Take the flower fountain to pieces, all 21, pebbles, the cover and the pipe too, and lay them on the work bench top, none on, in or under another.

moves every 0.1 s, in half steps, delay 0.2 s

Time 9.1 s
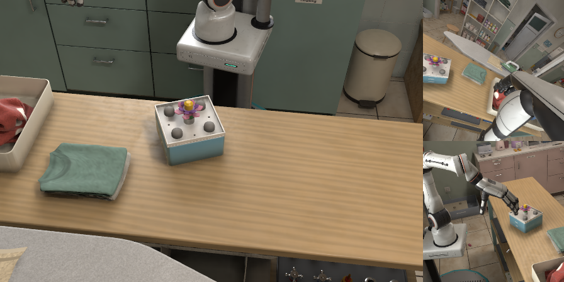C546 R411686582500600500469500405136t521485675i530648677m506649678r482650673l460647646e508639659

hold
R500504500
R500518500e500518500
R500536500e500536500
R502548502e502544500
R500548502e502542500
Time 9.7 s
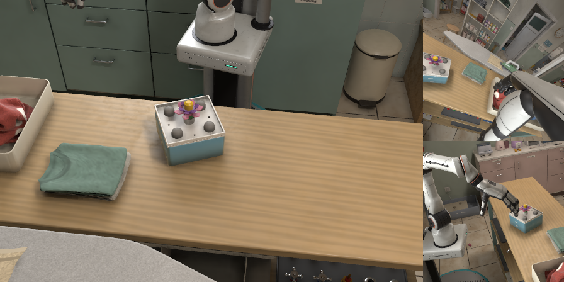C546 R411689582500600500469500405136t521485675i530648677m506649678r482650673l460647646e508640659

R500544500e500542500
R500542500e500544500
R502530500e498542500
Re498526500
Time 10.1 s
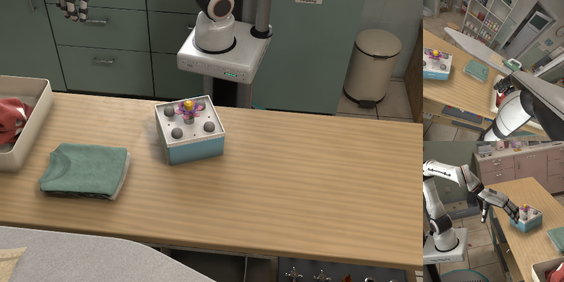C546 R411699582500600500468500405136t521485675i530648677m506649678r482650673l460647646e509650659

hold
hold
hold
hold
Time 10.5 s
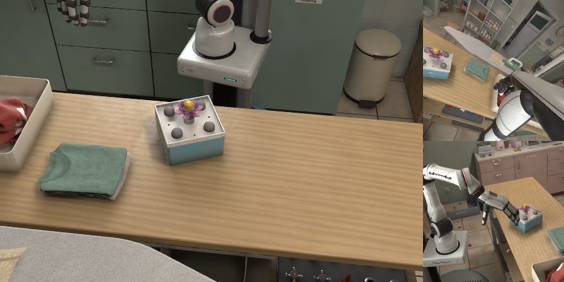C546 R411702582500600500468500405136t521485675i530648677m506649678r482650673l460647646e508656659

hold
Ri499500500m500491500r500498500
Ri496500500m500463493r500472500l501489505
Ri493500499m501429466r501427480l505450508
Ri493500499m503427436r503413438l510415480
R500500500m503456444r503443427l509424439
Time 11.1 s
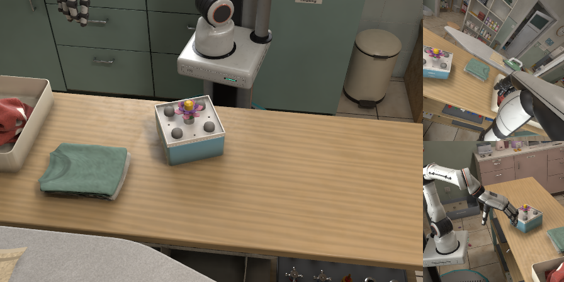C546 R411702582500600500469500405130t521485675i527648677m506622674r482631673l461639650e508655659

Rr503481451l507463438
Rm501497490r501499484l501496461
Rm500499492r500500497l500501491
Rr500500497l501500497
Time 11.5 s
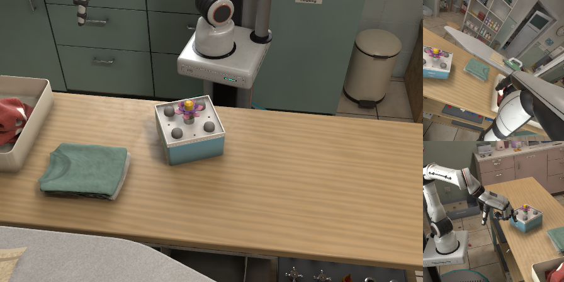C546 R411702582500600500468500405100t521484675i522648676m509562612r486556600l470554593e508655659

R506502496t500505501i500488502r500501494l500501497
R517508485t500510501i500482502r500501495l500501496
R530514470500502500500t500512501i500483501
R541518457500504500500t500513500i500487500
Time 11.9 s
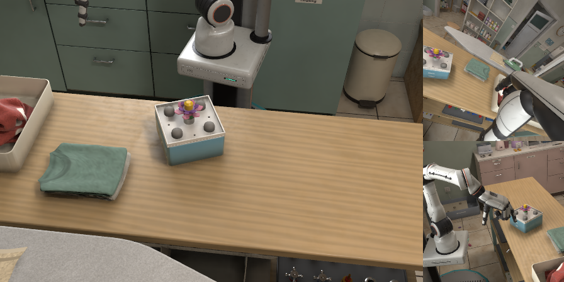C546 R412702581500600500468500405093t522487676i522641677m508562605r486557595l470555586e509655659

R550522449500504500500t500512500i500487500
R554524448500504500500t500513500i500487500
R554526446498504502500t500513500i500487500
R554524444498504502500t500512500i500488500
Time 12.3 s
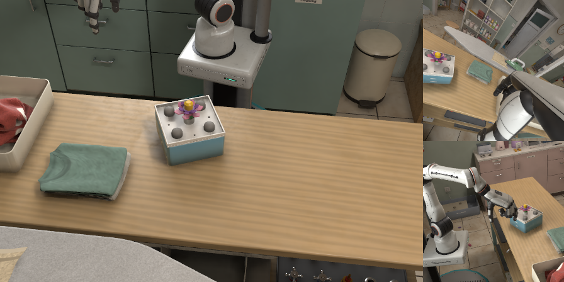C546 R421707572500600501466501406066t522504676i522621678m508562605r486557594l470556585e511656662

R554524446498504500500t500511500i500488500
R554526444498504500500t500511500i500488500
R554524446498504500500t500510500i500489500
R554524448498504500500t500510500i500496500
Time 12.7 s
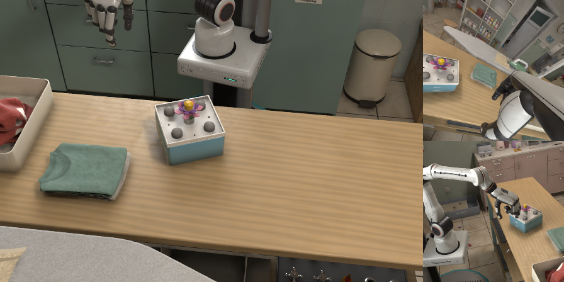C546 R432712560500600501463501407044t522519677i522606678m508562605r486557594l470556585e512656666

R554524446t500510500i500496500
R554526446498504500500t499500500i500499500
R554526446t500504499i500491499m500500499r500500499l500500499
R554524446498504500500t500501500i499499500m500500501r500501500l501500500
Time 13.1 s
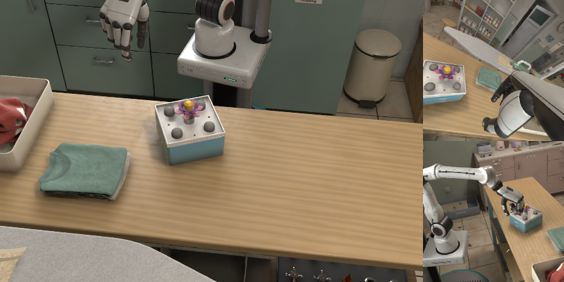C546 R444718548500600501460501408028t522531677i522598678m509561605r486557594l470556585e509656667

R552524446498504500500t500505500i499500500r500501500l500500501
R552524446498504498500r500500501l500500501
R554524446496504498500t500503500i500497500m500501500r500499500
R552524446498504500500t501511498i501488497m500500496r500500497l500500497
